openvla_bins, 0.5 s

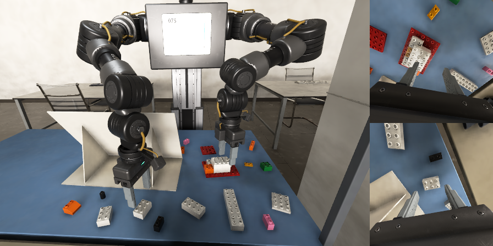R -127 197 485, 2 92 38, -35 37 -86, 62. L 149 119 612, 2 92 38, 34 36 -87, 57. Base. Camera 436, -2 -92 -38

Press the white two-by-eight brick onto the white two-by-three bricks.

128 128 128 128 128 128 144 127 139 101 128 69 104 133 128 128 128
